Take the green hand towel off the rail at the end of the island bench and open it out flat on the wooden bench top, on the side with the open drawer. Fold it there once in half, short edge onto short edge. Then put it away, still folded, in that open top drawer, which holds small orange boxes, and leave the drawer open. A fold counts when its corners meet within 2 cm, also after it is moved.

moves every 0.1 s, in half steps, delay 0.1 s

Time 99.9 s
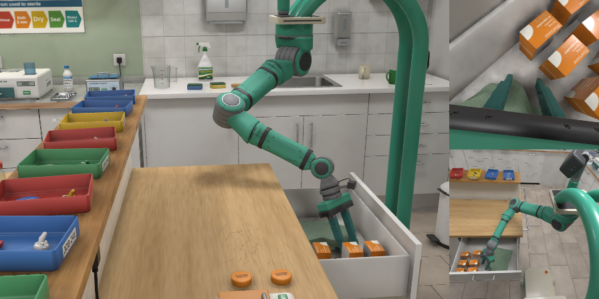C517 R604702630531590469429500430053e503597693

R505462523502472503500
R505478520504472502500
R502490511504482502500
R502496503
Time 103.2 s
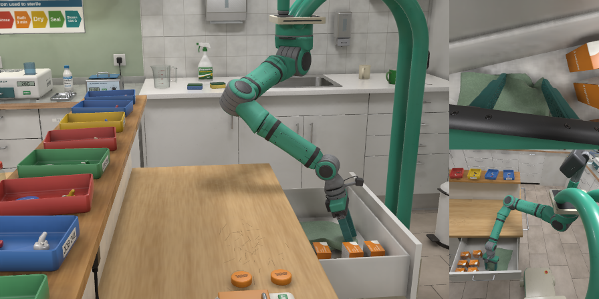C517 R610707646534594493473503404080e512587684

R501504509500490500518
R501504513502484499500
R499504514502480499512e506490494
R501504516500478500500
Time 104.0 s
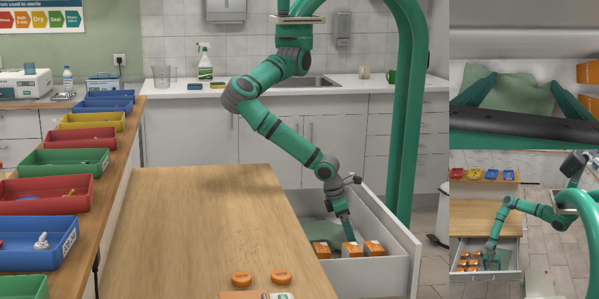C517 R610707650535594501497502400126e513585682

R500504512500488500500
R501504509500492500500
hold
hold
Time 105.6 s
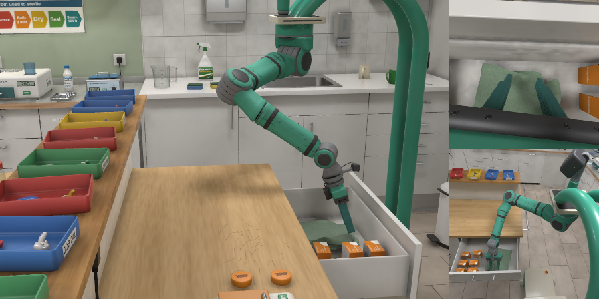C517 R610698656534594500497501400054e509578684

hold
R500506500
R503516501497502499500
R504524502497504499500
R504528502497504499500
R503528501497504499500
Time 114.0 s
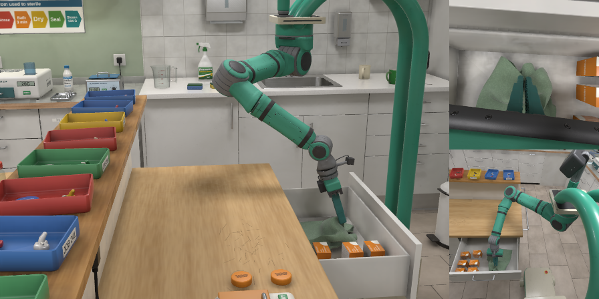C517 R603693658531595500499500400006e506570686

hold
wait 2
R503504501498500501500
R507508503
R513514506498500504500
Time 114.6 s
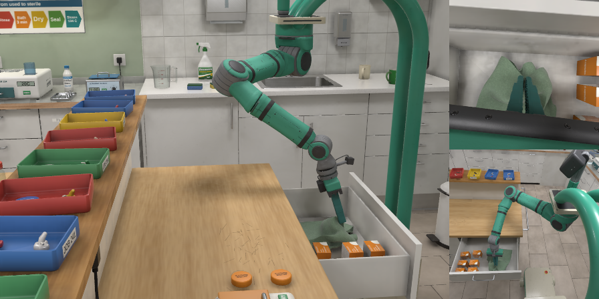C517 R603693658531595500499500400006e507571685

R514518508
R514522508498500504500
R511522507497500502500
R513522506497500502500
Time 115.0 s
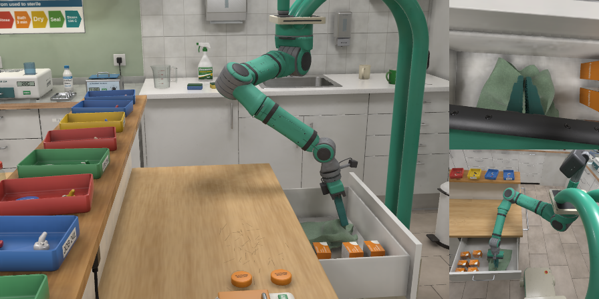C517 R606697659529596498499499400006e510574683

R510520505
R507516503499500503500
R504512502499500503520
R504508502
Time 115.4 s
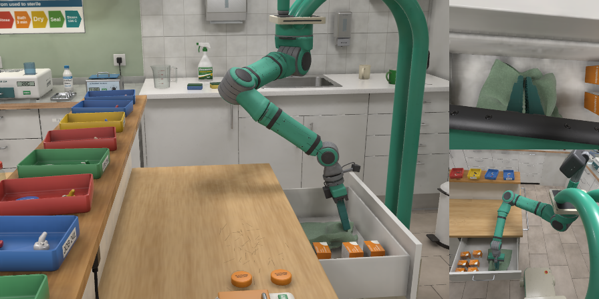C517 R608701660527596497499497400011e512577682

R500504500500500500523
R499504498
R500506500500500500513
R501510502
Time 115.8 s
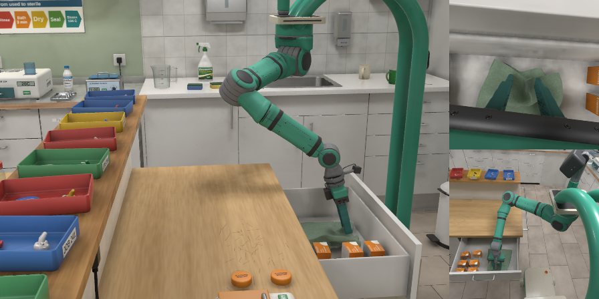C517 R608703661527596497499497400061e512578682

R500514500e503506498
R500516500e503508498
R500514500e503508501
R500510500e500508500
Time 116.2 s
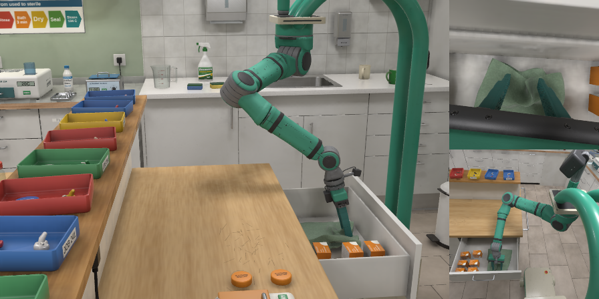C517 R609705661527596497499497400062e513580682

R500508500e500506500
R500506500e500504500
Re500502500
hold
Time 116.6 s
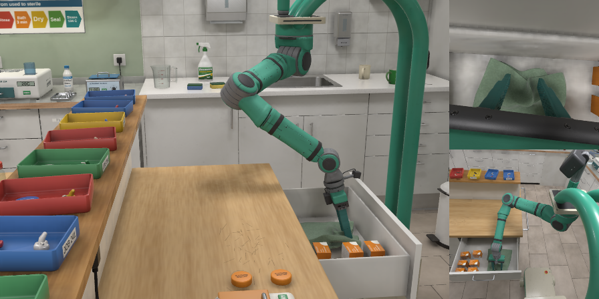C517 R609707661527596497499497400062e513581682

hold
hold
R500504500503500501500
R500504500504500500500
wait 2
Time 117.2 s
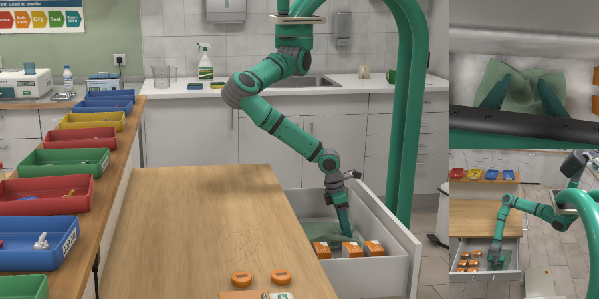C517 R609707661527596499499499400061e514581681

hold
R500504500500500500490
hold
R499504503503500501490
R499504503503500501490
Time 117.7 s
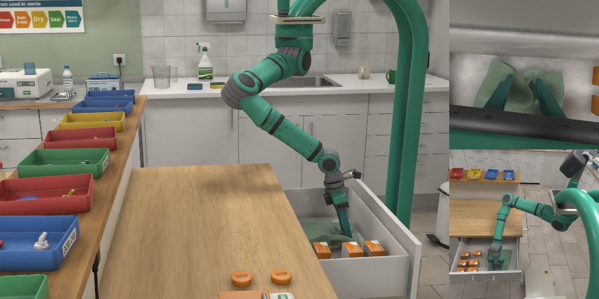C517 R609707660527596498499498400042e514581681

R499506503502500499496
hold
hold
hold
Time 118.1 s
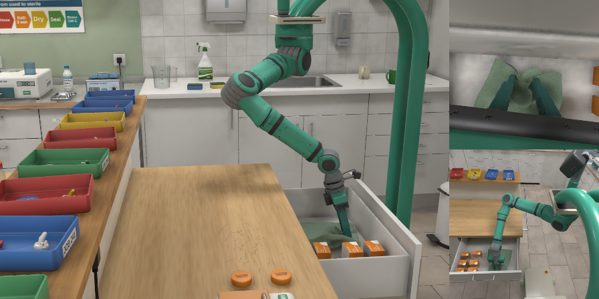C517 R609707660528596499499499400042e514581682

hold
R499504503
hold
R499506503
R499506503501500502490
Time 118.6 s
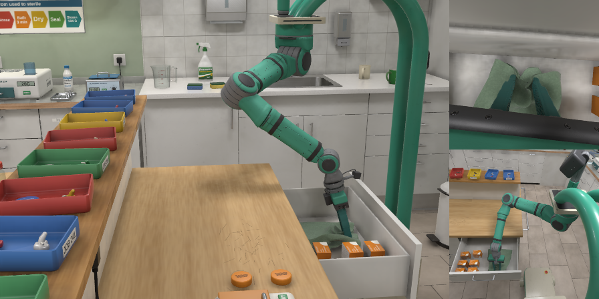C517 R609707660528596499499499400039e514581682

hold
R499504503503500501497
hold
R499506503502500499490
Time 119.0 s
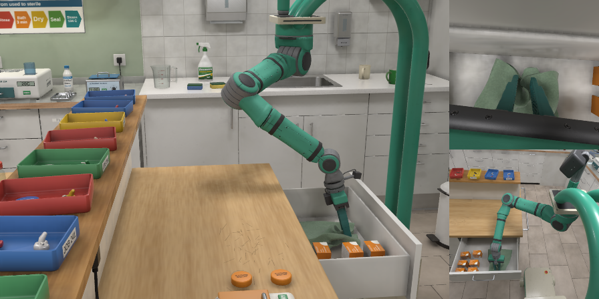C517 R609707660527596499499499400027e514581681

hold
hold
hold
R499506503501500502493
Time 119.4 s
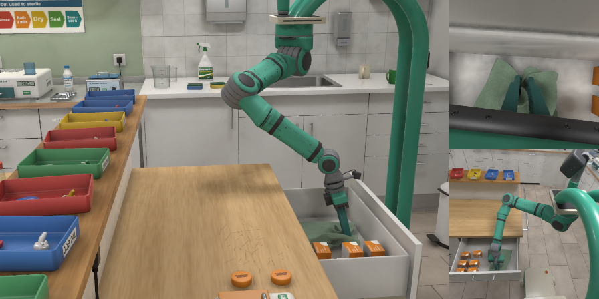C517 R609707660528596499500499400018e514581681

hold
R499504503
hold
R499506503
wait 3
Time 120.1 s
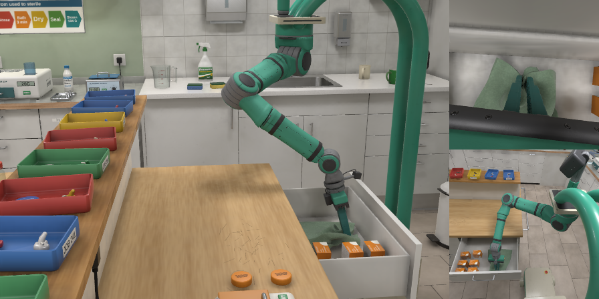C517 R608707660527596499500499400012e514581681

R499506503502502499496
hold
R499506503500500500500
hold
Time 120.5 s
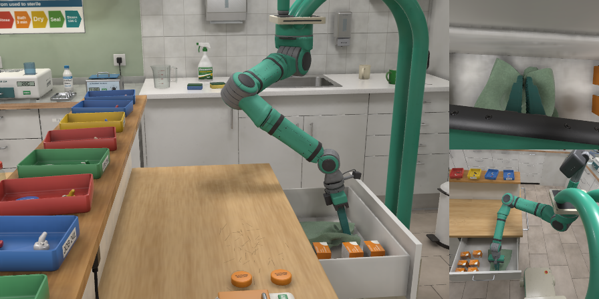C517 R608707660527596499499499400008e514581682

R499500503
R499490503
R498478501502500499500
R496464500503502498500
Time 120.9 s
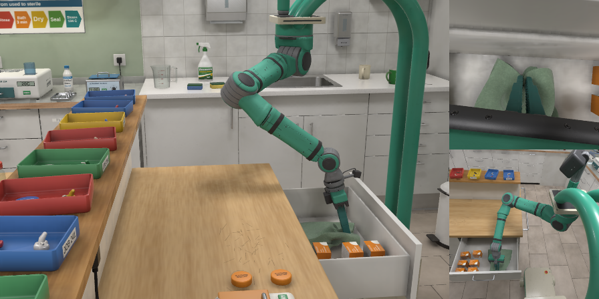C517 R608704661527596499499499400007e513579682

R492452498
R491444496
R492448498
R492460498
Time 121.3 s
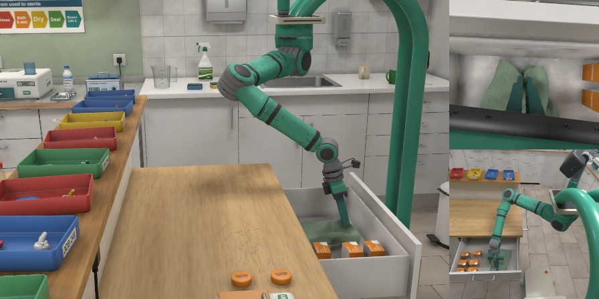C517 R607694660528596499498500400007e510571683

R494474499
hold
hold
hold
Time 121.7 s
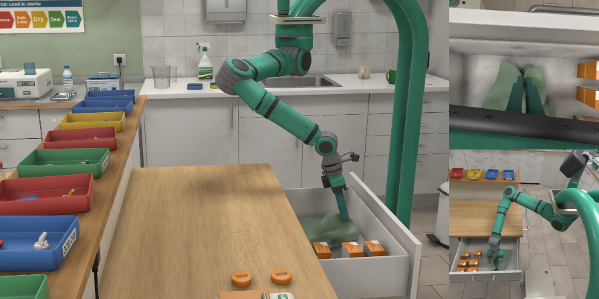C517 R606691660528596500498500400007e509569684

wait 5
R503506501e505500497
R508516502501498497500e507510496
R512526504500498496500
R514532503500500496500
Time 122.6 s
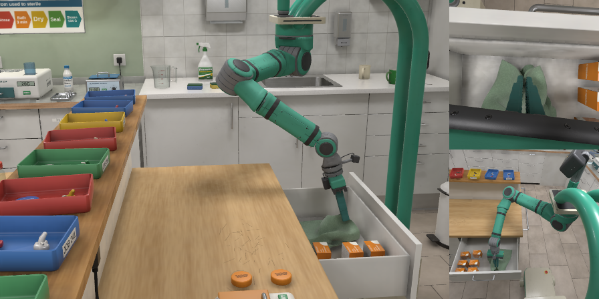C517 R607693660529596500499501400007e510571683

R514534503500500496500
R512532504500500496500
R509526504498500497500
R507520503499500498519
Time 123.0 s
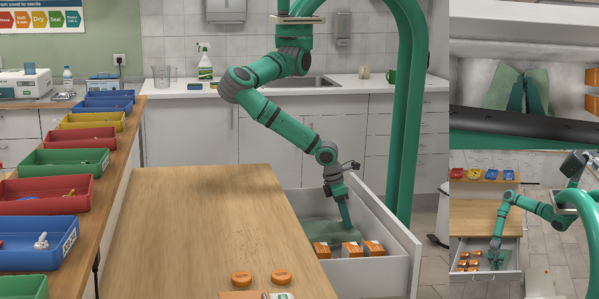C517 R610700661532595500499500400007e510578683

R504512502
R502508499500500500532
R500508500
R500510500499500498508
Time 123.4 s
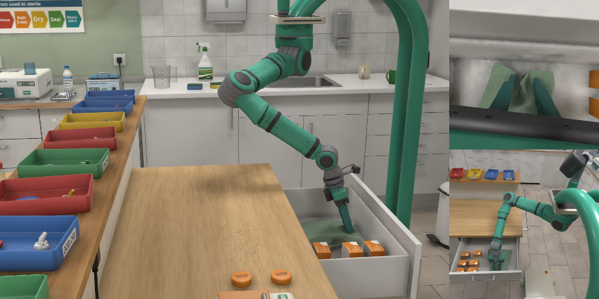C517 R611703661532595500499500400044e511580683

R500514500
R500518500500500500504
R499516498
R499512498500500500516
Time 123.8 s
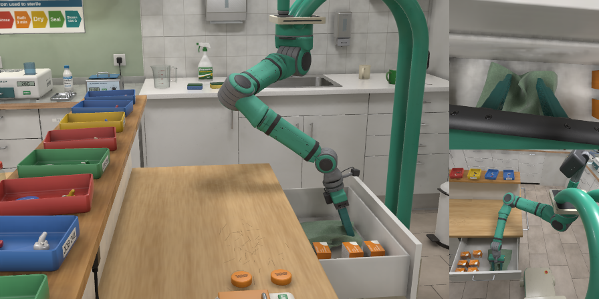C517 R611706661533594500499500400056e511583683

R498508497
R500506496500500500516
R500504493
R500504493501500502517
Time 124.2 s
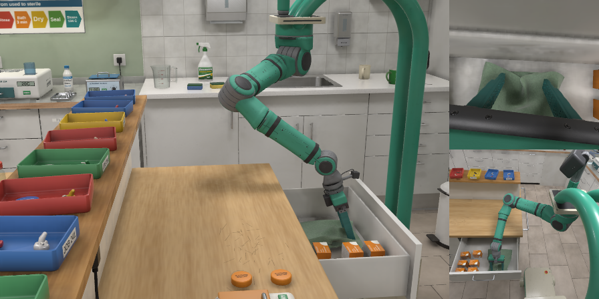C517 R611707660533594499499500400088e511583683

R499504491
R499504491500500500516
R500504493
R500504493500500500507
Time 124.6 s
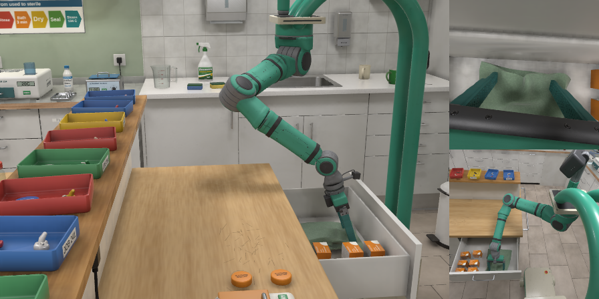C517 R611707659533594499499499400119e512583683

R501504494
R501504497
hold
hold
R498504504
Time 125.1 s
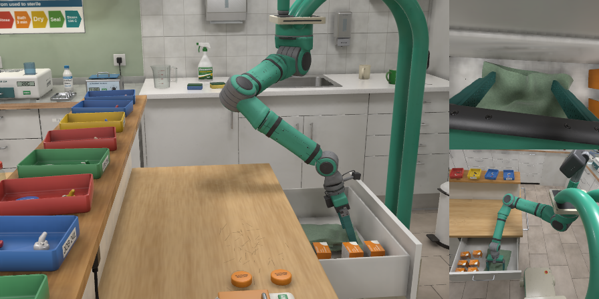C517 R611707658533594499499499400126e512583683

R493504511501498502500
R489504523501496502500e495492503
R485502533500494500500
R481502538502492499500
